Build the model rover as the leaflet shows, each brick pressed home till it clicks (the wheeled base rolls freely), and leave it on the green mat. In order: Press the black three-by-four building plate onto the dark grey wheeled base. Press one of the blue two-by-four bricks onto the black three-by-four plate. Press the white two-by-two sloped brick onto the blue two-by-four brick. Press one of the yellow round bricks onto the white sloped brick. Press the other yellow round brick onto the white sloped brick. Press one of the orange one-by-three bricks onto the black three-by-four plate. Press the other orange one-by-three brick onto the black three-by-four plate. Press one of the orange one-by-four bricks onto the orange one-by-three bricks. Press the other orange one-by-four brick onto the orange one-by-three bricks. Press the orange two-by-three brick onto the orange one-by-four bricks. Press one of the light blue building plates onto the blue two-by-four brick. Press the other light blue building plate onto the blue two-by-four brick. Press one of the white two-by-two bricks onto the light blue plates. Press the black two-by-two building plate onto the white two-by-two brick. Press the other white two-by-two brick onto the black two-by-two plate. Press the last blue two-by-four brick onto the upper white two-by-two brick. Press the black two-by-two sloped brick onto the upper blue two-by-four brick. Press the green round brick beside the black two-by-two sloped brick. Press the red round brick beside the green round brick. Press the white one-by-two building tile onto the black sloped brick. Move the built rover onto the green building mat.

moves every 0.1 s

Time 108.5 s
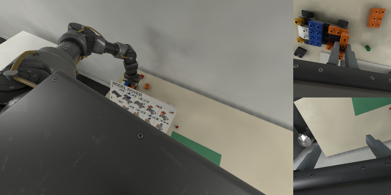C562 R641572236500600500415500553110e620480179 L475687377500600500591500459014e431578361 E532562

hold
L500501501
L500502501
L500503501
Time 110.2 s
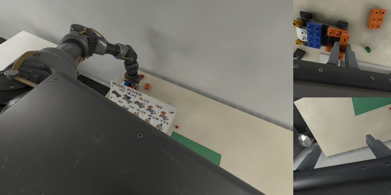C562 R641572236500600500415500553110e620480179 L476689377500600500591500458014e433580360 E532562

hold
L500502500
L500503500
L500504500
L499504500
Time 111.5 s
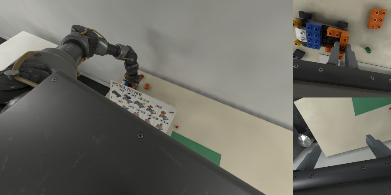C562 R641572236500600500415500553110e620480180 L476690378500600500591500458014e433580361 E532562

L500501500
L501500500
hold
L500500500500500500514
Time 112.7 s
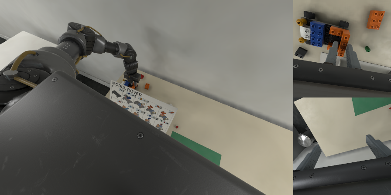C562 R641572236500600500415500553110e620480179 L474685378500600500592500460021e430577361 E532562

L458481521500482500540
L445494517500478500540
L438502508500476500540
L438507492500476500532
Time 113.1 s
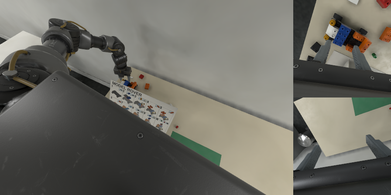C562 R641572235500600500415500553110e620480179 L456681384500600500599500486060e416573358 E532562

L442509477500476500500
L446511464500475500500
L453511456500476499500e456495476
L457511451500476500500
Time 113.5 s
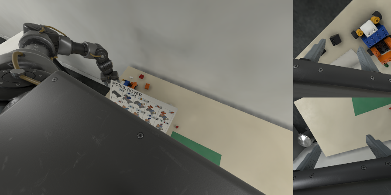C562 R641572236500600500415500553110e620480179 L435685373500600500598500519077e397572349 E532562

L462509448500476500500
L464509444500475500500
L466509443500476499500
L468510443500476499500
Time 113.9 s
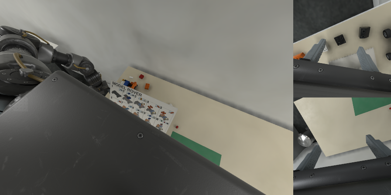C562 R641572235500600500415500553110e620480179 L421688352500600500587500549077e384570340 E532562

L470511441500476500500
L473511441500476500500
L474510440500476500500
L476509442500477500500
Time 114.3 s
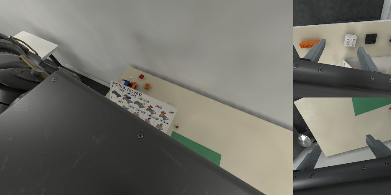C562 R641572236500600500415500553110e620480179 L410693330500600500567500575077e376569332 E532562

L479509447500479500500
L484510456500483500500e497508493
L489511468500487499500e500510496
L493509480500492499500
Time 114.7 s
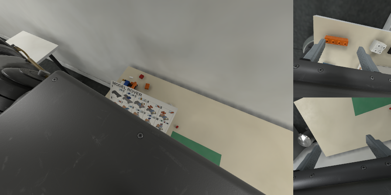C562 R641572236500600500415500553110e620480179 L403696312500600501547500588077e374571329 E532562

hold
L499502497
hold
hold
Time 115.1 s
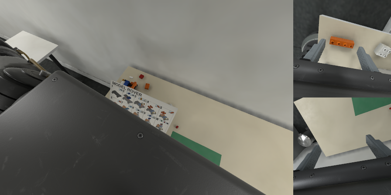C562 R641572236500600500415500553110e620480179 L402698309500600500544499590077e374572328 E532562

L501508500
L501516500500499500500
L501518500
L500513500
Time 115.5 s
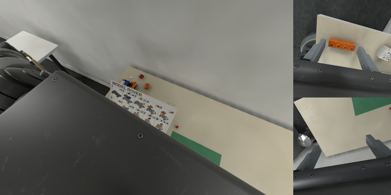C562 R641572236500600500415500553110e620480179 L402702310500600500543499590077e376577328 E532562

L500508500
L500505500
hold
L500501500
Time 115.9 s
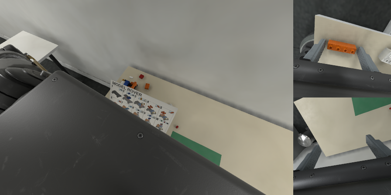C562 R641572236500600500415500553110e620480179 L402705310500600500543500590077e377579328 E532562

hold
L500500500500500500471
hold
hold
hold
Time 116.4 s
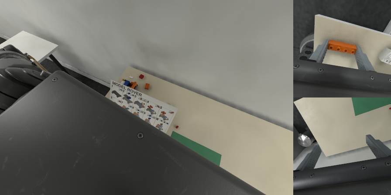C562 R641572236500600500415500553110e620480179 L402705310500600500543500590063e377579328 E532562

hold
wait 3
L500494500
L501487502
L504481517
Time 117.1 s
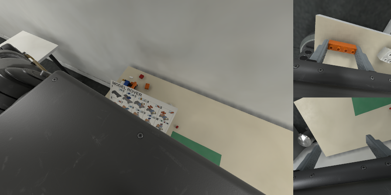C562 R641572236500600500415500553110e620480179 L402703310500600500543499590062e376577328 E532562

L509478534
L514477550
L517479557
L520483562
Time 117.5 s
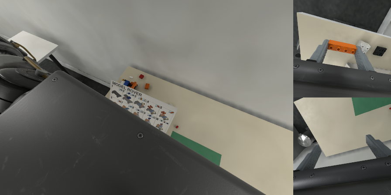C562 R641572236500600500415500553110e620480179 L407694326501600501543499590062e375569331 E532562

L522488563
L524491564e520503521
L525492563
L528492562
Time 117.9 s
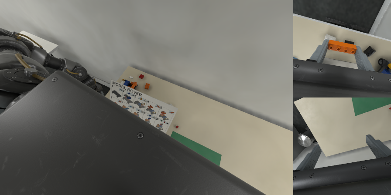C562 R641572236500600500415500553110e620480179 L416690351501600500543499590062e382569338 E532562

L530492561
L534491558500499501500
L537491555
L544490551
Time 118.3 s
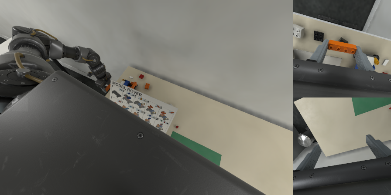C562 R641572236500600500415500553110e620480179 L429687373500600500542500591062e394573347 E532562

L549491545
L556491532e549506524
L561492518
L561495501
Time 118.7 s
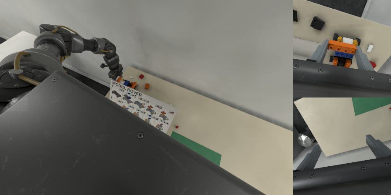C562 R641572235500600500415500553110e620480179 L449683386500600500542500591062e412576356 E532562

L556500489500500500500
L543506483
L530510484
L516511490
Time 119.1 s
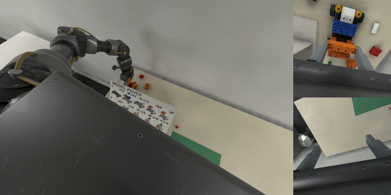C562 R641572236500600500415500553110e620480179 L467685382500600500542500591062e423580358 E532562

L506510496
L500506500
hold
hold
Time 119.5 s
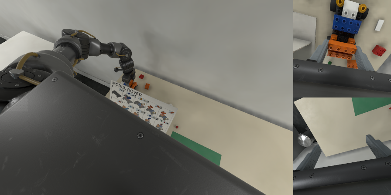C562 R641572235500600500415500553110e620480179 L468688381500600500542500591062e425582358 E532562

L498500501
L497501502
L497503502
L498504500
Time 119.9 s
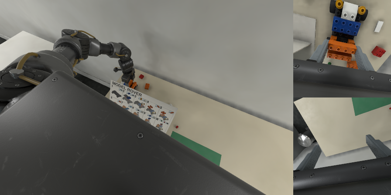C562 R641572236500600500415500553110e620480179 L468688381500600500542500591062e425582358 E532562

hold
L500502500
hold
hold
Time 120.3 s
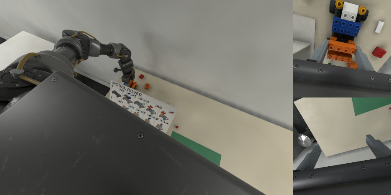C562 R641572236500600500415500553110e620480179 L467689381500600500542500591062e425583358 E532562

hold
L500501499
L500502499
L501502500
L501501501
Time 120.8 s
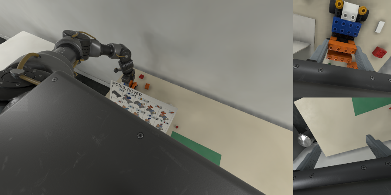C562 R641572236500600500415500553110e620480179 L468690381500600500542500591062e425583357 E532562

L501501502
L500502502
L500503501
L499505500
